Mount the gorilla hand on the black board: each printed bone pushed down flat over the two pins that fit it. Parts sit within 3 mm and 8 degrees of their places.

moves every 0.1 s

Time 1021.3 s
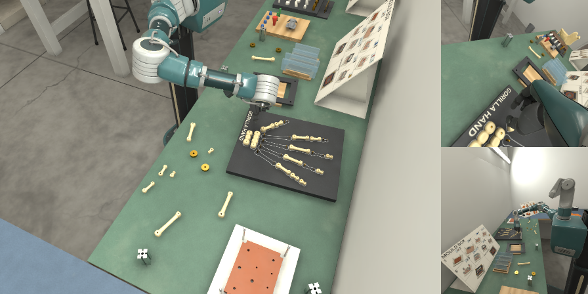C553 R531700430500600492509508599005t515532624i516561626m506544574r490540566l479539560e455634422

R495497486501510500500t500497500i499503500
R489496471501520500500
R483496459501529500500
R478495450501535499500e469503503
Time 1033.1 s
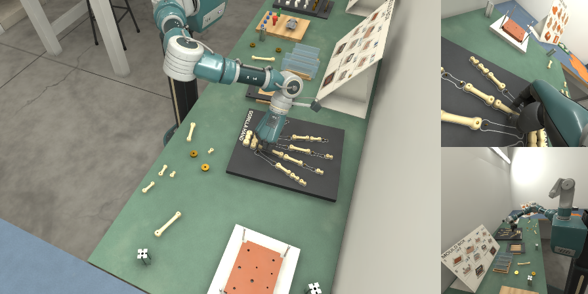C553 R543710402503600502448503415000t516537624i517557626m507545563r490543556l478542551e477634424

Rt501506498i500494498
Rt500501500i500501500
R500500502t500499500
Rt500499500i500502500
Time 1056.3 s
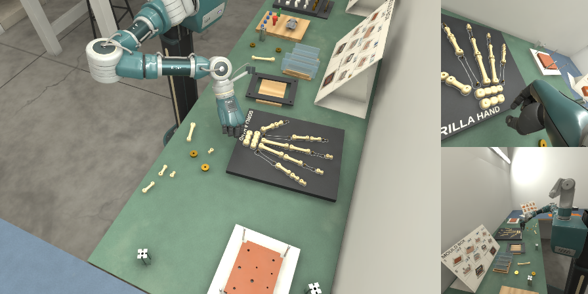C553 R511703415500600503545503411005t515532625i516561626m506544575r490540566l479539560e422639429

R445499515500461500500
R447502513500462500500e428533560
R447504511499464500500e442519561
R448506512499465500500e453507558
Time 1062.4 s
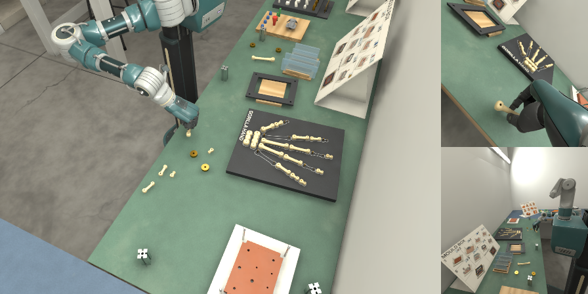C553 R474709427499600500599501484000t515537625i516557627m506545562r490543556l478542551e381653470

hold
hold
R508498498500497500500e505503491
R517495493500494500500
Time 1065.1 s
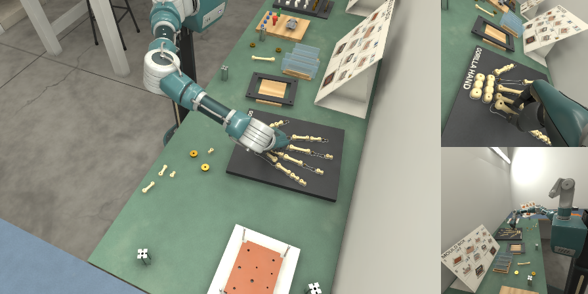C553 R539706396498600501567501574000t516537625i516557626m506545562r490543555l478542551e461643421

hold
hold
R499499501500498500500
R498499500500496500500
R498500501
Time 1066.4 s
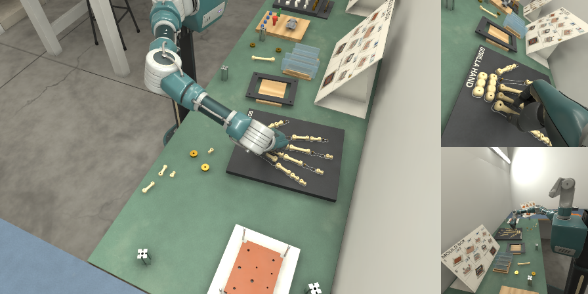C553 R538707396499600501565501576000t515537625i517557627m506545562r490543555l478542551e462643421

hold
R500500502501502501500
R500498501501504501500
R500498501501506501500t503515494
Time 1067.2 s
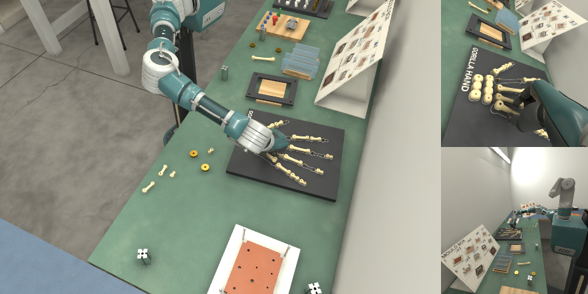C553 R539707396497600502572500569000t516538624i517557627m506545562r490543555l478542551e460643421

R500501501
R500501502
hold
R500500502
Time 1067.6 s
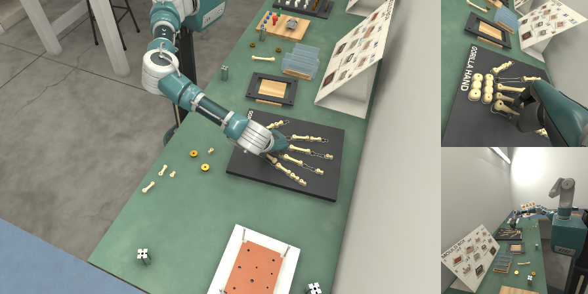C553 R539708396498600502573500569000t516538624i517557627m506545562r490543555l478542551e460643421

hold
hold
R500502502499500499500
R499505502498500498500
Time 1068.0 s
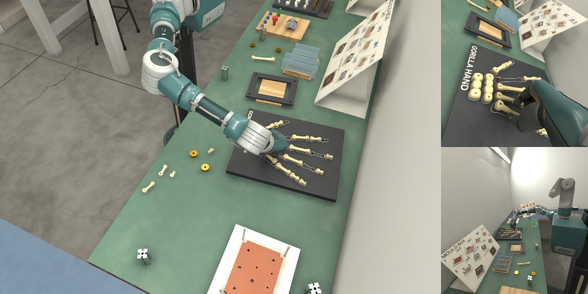C553 R539708395498600501573500569000t516537624i517557627m506545562r490543555l478542551e460643421

R499506502498500498500
R500505502498500498500
R500503502t503515495
hold
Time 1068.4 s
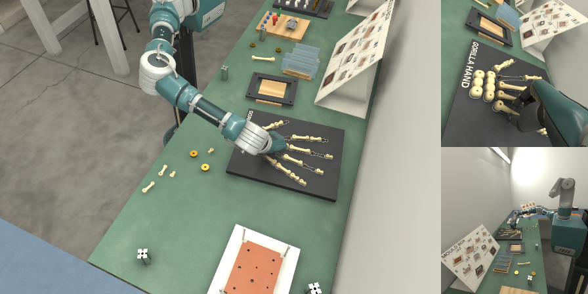C553 R539710395501600499573500569000t516537624i517557627m506545562r490543555l478542551e458644421

R500501502
hold
hold
Rt502508498i500493498
Rt500501500i500501500
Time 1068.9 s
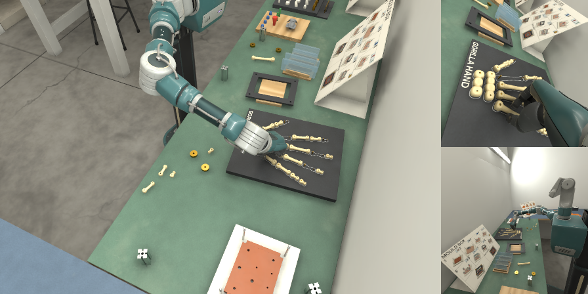C553 R539710396501600500573500569000t516536625i517556627m506545562r490543555l478542551e458644421

Rt500499500
Rt500499500i500502500
Rt500499499i500503500
Rt500498499i500504500
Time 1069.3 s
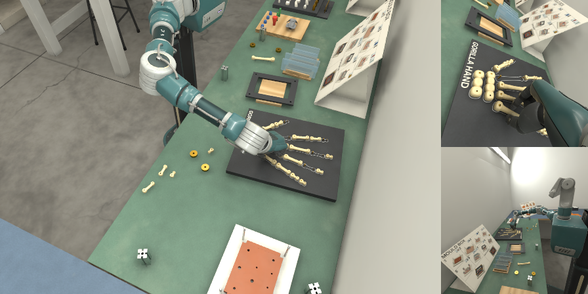C553 R539710396501600500573500569002t516534625i517557626m506545562r490543555l478542551e458644421

Ri500504500
Ri499505501
Rt500501500
Rt500502500i499505501
R500496503i500505501
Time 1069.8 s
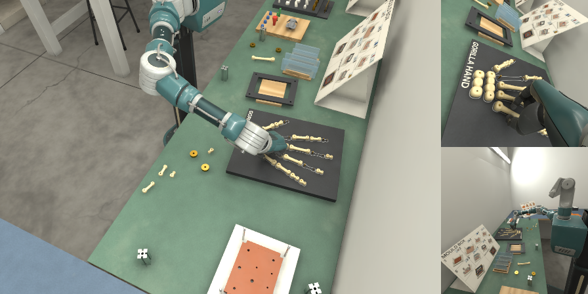C553 R539710396501600500573500569004t516533624i517559626m506545562r490543555l478542551e458644421

R500491503i500505501
R500484512500498500500m500500501r500499501l500500501
R501480528500496500500i500499499m500499504r500499502e490487501
R503482548500493500500i499497499m500499506r500498506l501498505
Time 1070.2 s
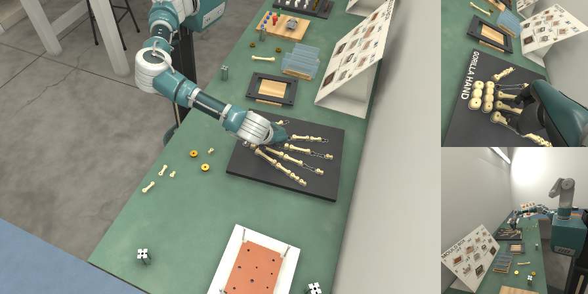C553 R539704403501600499570500571004t516534624i517563626m506544565r490542557l478542552e455641421

R505490563500491500500t499501500i499497499m500497505r500499505l501498503
R506497571500490500500i499497499m500500505r500499503l501498505
R507501573500490500500m500500505r500500502l500499504e500497500
R506502573500489500500m500501504r500500502e505496500
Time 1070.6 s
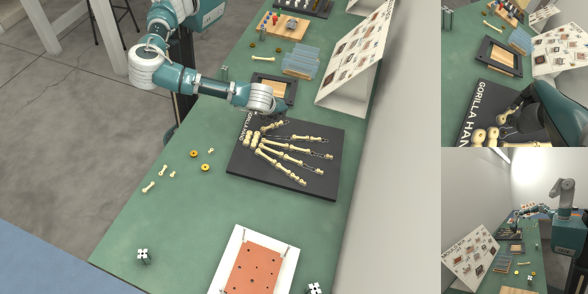C553 R542703427500600499561501579001t515535624i516560625m506543571r490541562l478539557e451639421

R504501572500489500500r500500502e508495500
R503499571500490500500m500500502r500500502l501500501e512496500
R504497571501490500500r500500502l501500501e517494500
R505497571501490500500e526495501
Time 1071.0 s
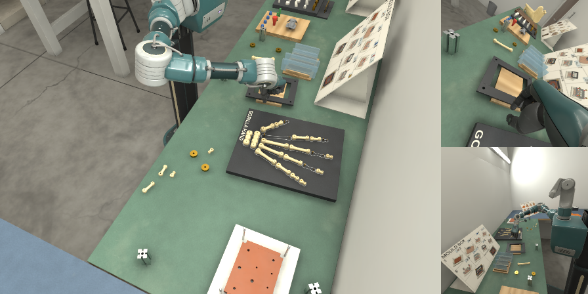C553 R544703459500600499547501588001t515535624i516559625m507543574r490541565l479539559e456636421

R506498570501490500500e531494502
R506499570500489500500r500499501e535493503
R505500570500489500500e541493506
R505501571500490500500e547492510
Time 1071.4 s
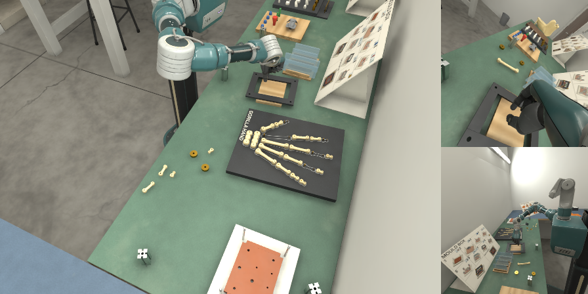C553 R546703487500600499533501594001t515535624i516559625m507543574r490540566l479539560e472633423

R504504572501490500500e551493514
R504506570501490499500e554495519
R505508567500490499500e555498523
R505508559500492499500e550499525
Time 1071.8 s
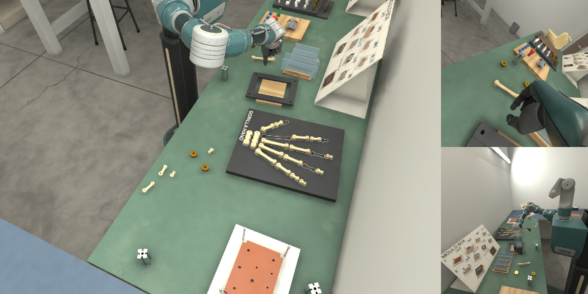C553 R548705514500600498520501598001t515535624i516559625m507543574r490540566l479539560e494629431

R504507549500493500500e541501523
R503504535501495500500e528501518
R502502523501497500500
R501501512
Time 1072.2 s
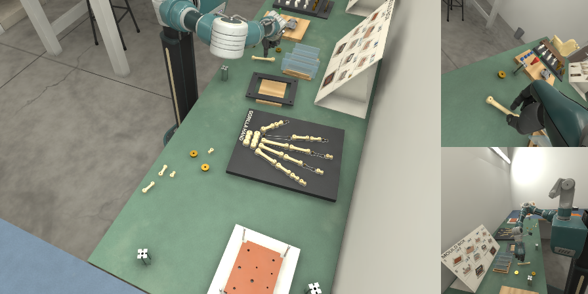C553 R549707527500600499514501599001t515535624i516559625m507543574r490540566l479539560e507629439

R500500506500499499500
hold
hold
R500500501
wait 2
R500501501
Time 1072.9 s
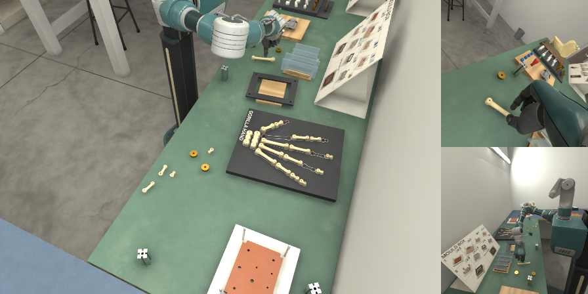C553 R550707527501600499513501599001t515535624i516559625m507543574r490540566l479539560e508629440

hold
hold
R500500501
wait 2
R496506505500501500500t500495500i499505500
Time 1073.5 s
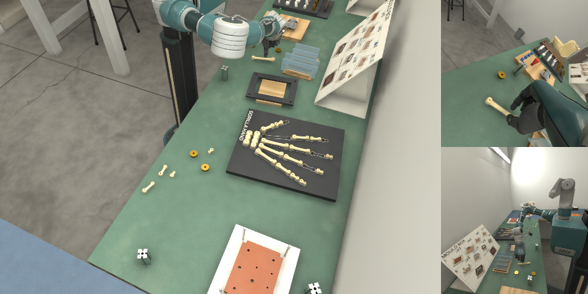C553 R550707527501600499513501599002t515535624i516559625m507543574r490540566l479539560e508629439

R493512507500503500500
R494515506
R498514502
R499513501
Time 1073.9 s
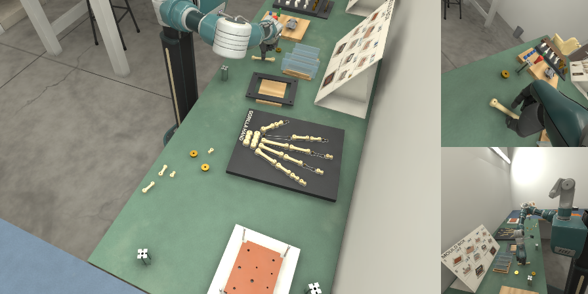C553 R548713529501600499516501599008t515530624i515564625m507543575r490540566l479539560e510630440

R499511500
R499508501
R500504501
hold
hold
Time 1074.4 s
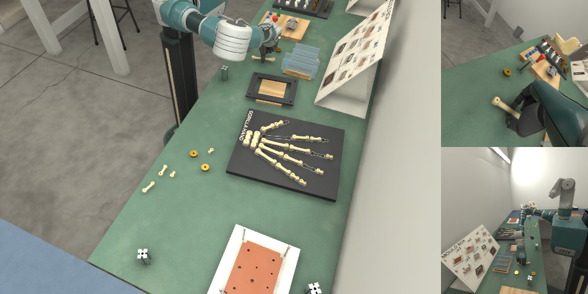C553 R548715529501600500516500599008t515530624i515563625m507543575r490540566l479539560e510632440

R500502502t500504500i500497500
hold
Rt500505500i500496500
Rt500504500i500496500
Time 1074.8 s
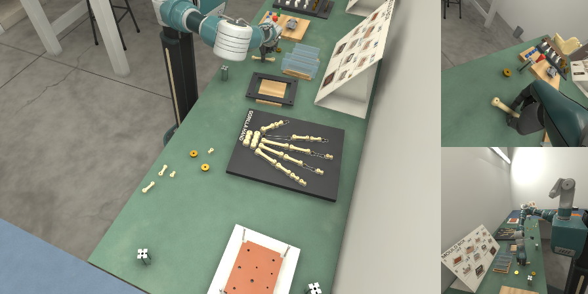C553 R548715529501600500516500599004t515533624i515561625m507543574r490540566l479539560e510632441

Rt500504500i501496500
Rt500504500i501495500
Rt500504500i501494500
Rt500500499i500496500
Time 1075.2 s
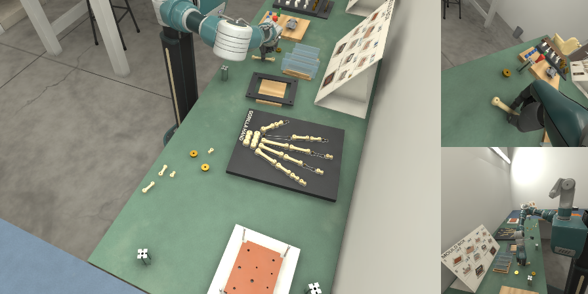C553 R548715529501600500516500599000t515537625i516559626m507543574r490540566l479539560e510632441

R499502500t500505498i501493497m500500499r500500499
R499499500t501510497i502489496m500500497r500500497l500500497e501496502
R500495500t501513496i502486495l501500497e499493500
R500489501i502488496m500500497r500500497
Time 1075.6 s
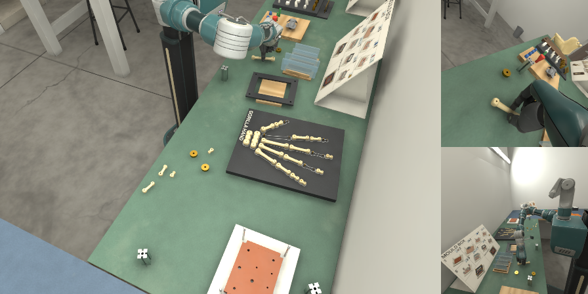C553 R548714529501600499516500599000t515537624i516557626m507543572r490540563l479539557e510631441

R499485502t501513495i502487495m500500497r500500497l501501498
R499483502m500500497l501500498
R500489502t502513496m500500497r500500497l500500498
R500495502
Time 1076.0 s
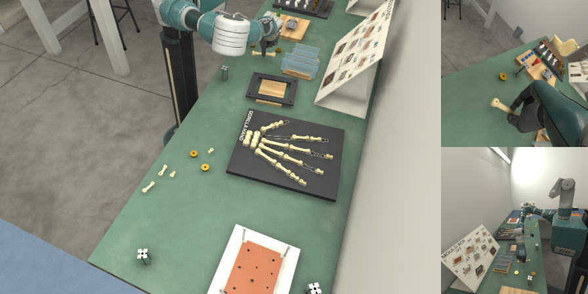C553 R548709529501600499516501599000t515537624i516557625m507544568r490540560l479539554e509628440

Rm500500497r500501497l500500498
hold
Rm500500497r500501498l500501498
R500500498500502500500
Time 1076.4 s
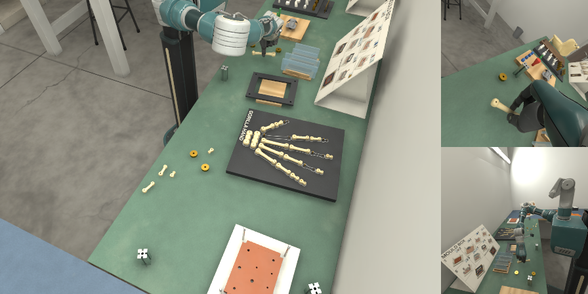C553 R548708529501600499516501599000t515537624i516557625m507544565r490541557l478540552e509628440

R501498494499506500500
R502496485499515500500i502488496m500501498r500501499l500501499e486481495
R503494474499524500500e478468495
R504494463500531500500
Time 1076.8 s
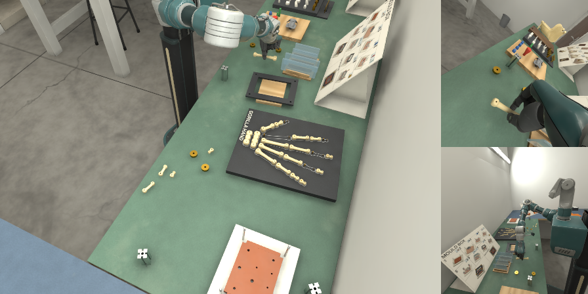C553 R549707521500600498539501592000t515538624i516558626m507545563r490542556l478541551e504621439

R504492456500536500500r499502499e464471490
R504492453500538500500e460486484
R503492451499539501500e457503478
R503493451499539501500e458512478
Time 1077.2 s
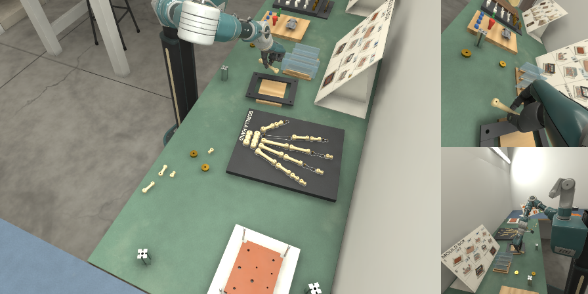C553 R550704501499600499580502560000t515538624i516557626m507545563r490543556l478541551e488614433

R503494452499539501500e462516481
R503494454499539500500e467513486
R502494455499539500500e473511490
R502495455499539501500e479508493
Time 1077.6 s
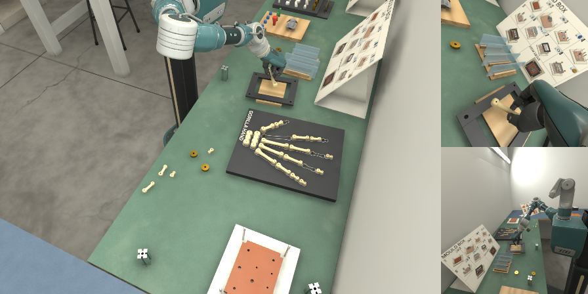C553 R551701482498600499599502510000t515538624i516557626m507545563r490543556l478541551e474619427

R503496454499539501500e485506495
R503498453499539501500e490505497
R502499452499539501500e494504498
R501501452499539501500e498504498
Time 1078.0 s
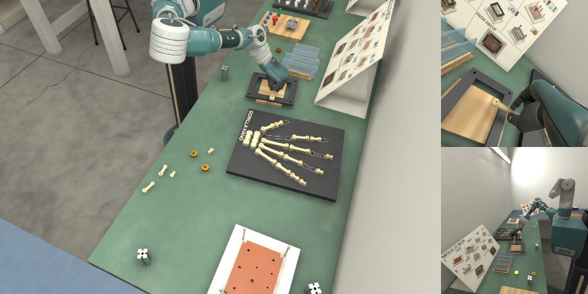C553 R552701465497600501593503464000t515538624i516557626m507545563r490543556l478541551e469621425

R500503451499539501500e501503499
R500504452500539501500e505504500
R499504452500539501500e506503500
R498503453500539501500e509503501
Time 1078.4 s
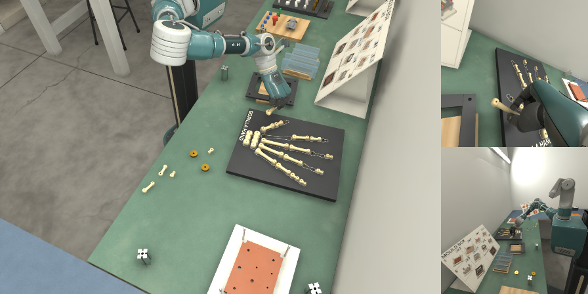C553 R552702442498600503556504417000t515538624i516557626m507545563r490543556l478541551e470622425

R497502454500539502500e511503501
R497502456500537502500e512504501
R497504460500533501500e512505501
R497506466500528501500
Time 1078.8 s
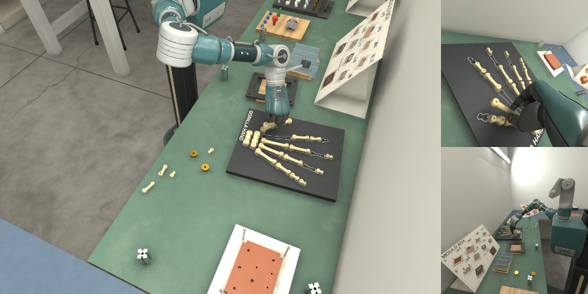C553 R550704424499600505510505401000t515538624i516557626m507545563r490543556l478541551e473624425

R498506473499523501500
R499505481499516500500
R499503489500510500500
R499500494500506500500
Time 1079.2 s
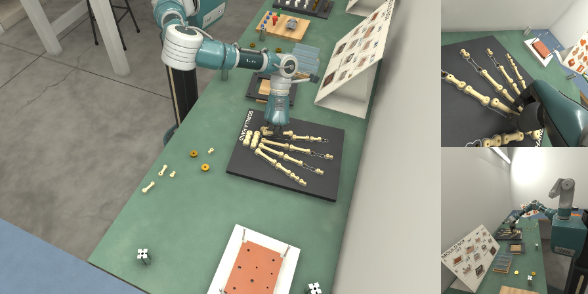C553 R550705417499600505489505401000t515538624i516557626m507545563r490543556l478541551e476626425

hold
hold
hold
hold
Rt503513495
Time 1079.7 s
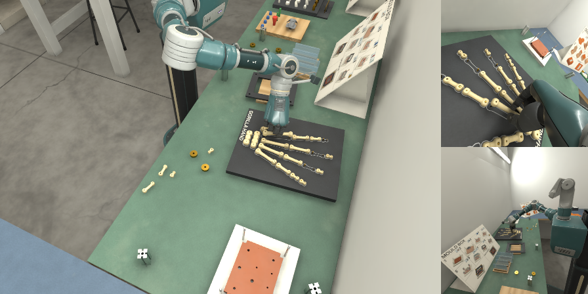C553 R550705416499600505487505401000t515538624i516557626m507545563r490543556l478541551e477626425

hold
hold
R500499504
R499500506500499500500
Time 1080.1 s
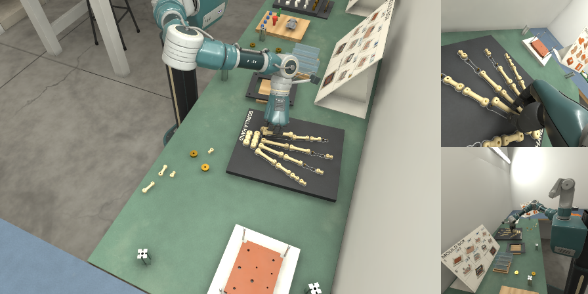C553 R550705417499600505488505401000t516538624i516558626m507545563r490543556l478541551e477626425

hold
R500501503
R500501501
R500502500
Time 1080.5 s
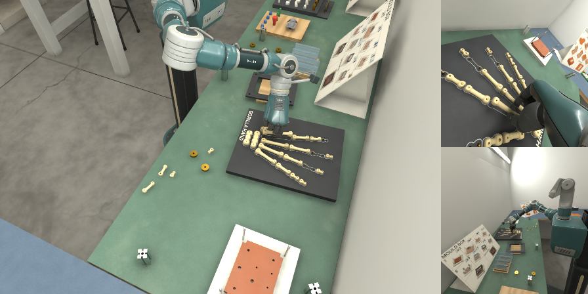C553 R550706418499600505488505401000t516538624i516558626m507545563r490543556l478541551e477627425

R499502499
R498502500
R499502501
R500502502
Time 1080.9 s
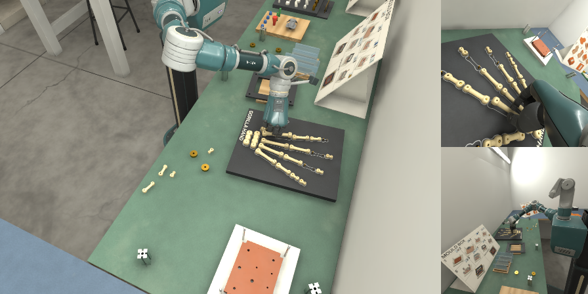C553 R550707417499600505488505401000t516538624i516558626m507545563r490543556l478541551e477627425

hold
hold
R501498502500499501500
R501496502501499503500
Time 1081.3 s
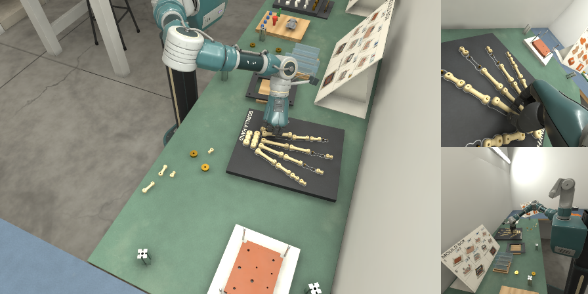C553 R550707417499600505489505401000t516538624i516558626m507545563r490543556l478541551e477627425

R501496502500498503500
R500498502500498502500
R500500502500498502500
R500501502
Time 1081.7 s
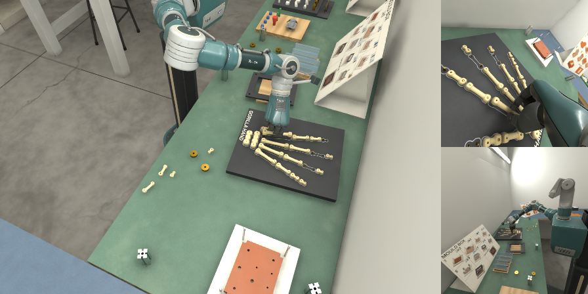C553 R550707418495600506491505401000t516538624i516558626m507545563r490543556l478541551e478627426

R501501502500500502500t501512496i502487495
R500500502500500502500
R500500502500500502500
R500501501500500502500
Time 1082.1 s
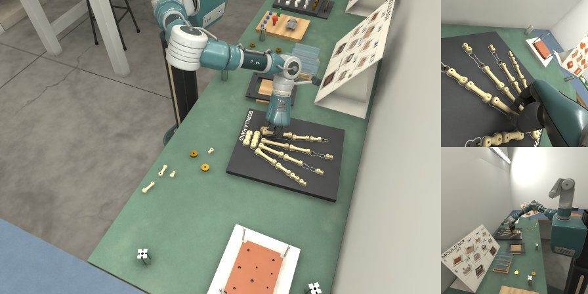C553 R550707418492600506491505401000t516538624i516557625m507545563r490543556l478541551e479627426

hold
hold
hold
R498498502500499498500
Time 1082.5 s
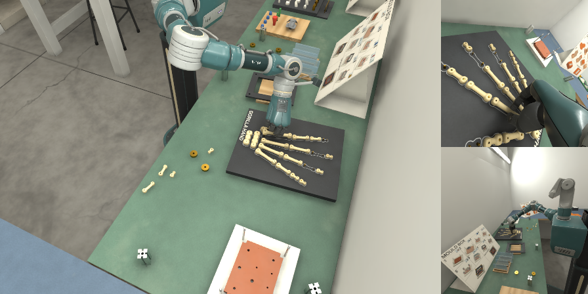C553 R550707418491599506491505401000t516538624i516557625m507545563r490543556l478541551e480627426

R498497502499499496500
R498497501499499496500
R499499501
R499500501500499499500
